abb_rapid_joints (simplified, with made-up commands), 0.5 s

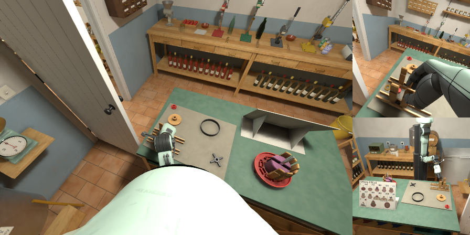R joints -13 -10 129 -8 -79 42, 508 102 155, 13 32 -94, 91 -41 -1, 22, tips 19 36 149, 31 77 150, 8 77 150, -13 49 80. Torso joints 794. Base. Camera 104 2 895, 59 2 -80, 3 -100 0
MoveAbsJ [-12.5,-9.7,129.1,-7.7,-79.2,42.1], v10, fine, tool0;
g_MoveTo 22.2;
Set_thumb [19.2,35.8,148.6];
Set_index [31.0,77.1,150.3];
Set_middle [8.5,77.1,149.8];
Set_ring [-13.3,48.6,79.8];
Set_torso [793.6];
Set_base [0.0,0.0,0.0];

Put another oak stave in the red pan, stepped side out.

MoveAbsJ [-12.6,-10.5,127.2,-7.9,-76.4,42.6], v30, fine, tool0;
g_MoveTo 17.8;
Set_thumb [19.2,38.7,148.6];
Set_index [31.0,72.9,150.3];
Set_middle [8.6,74.0,149.8];
Set_ring [-13.3,48.6,79.5];
Set_base [-0.1,0.0,0.0];
